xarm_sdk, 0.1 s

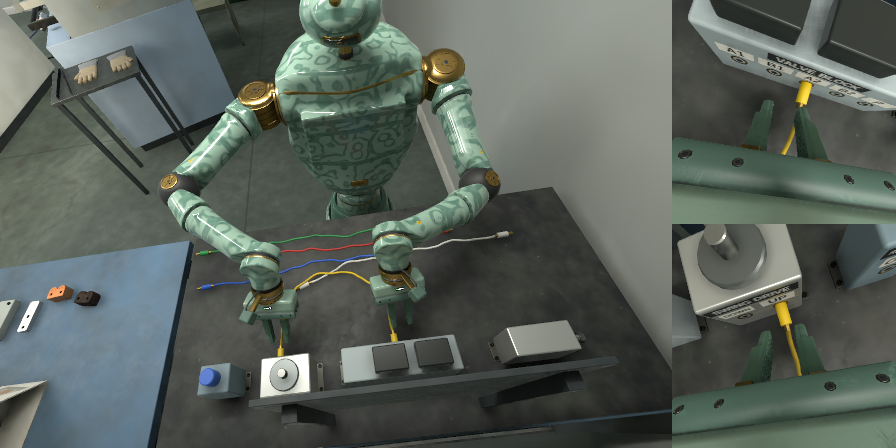R 627 -254 77, 53 -4 -85, -9 -100 -1, 26. L 622 37 78, 52 3 -85, 10 -99 3, 26. Base. Camera 826 -45 809, -56 -5 -83, 9 99 -12
right.set_servo_cartesian([627.2, -254.1, 76.7, -179.7, -32.2, -5.4])
right.set_gripper_position(202)
left.set_servo_cartesian([622.3, 36.7, 77.7, 178.0, -31.2, 6.9])
left.set_gripper_position(202)
base.move(0.0, 0.0, 0.0)

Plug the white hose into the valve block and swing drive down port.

right.set_servo_cartesian([611.9, -246.2, 80.7, -179.6, -32.0, -12.8])
left.set_servo_cartesian([601.2, 66.6, 81.5, 178.2, -31.0, 15.9])
base.move(-0.1, 0.0, 0.0)
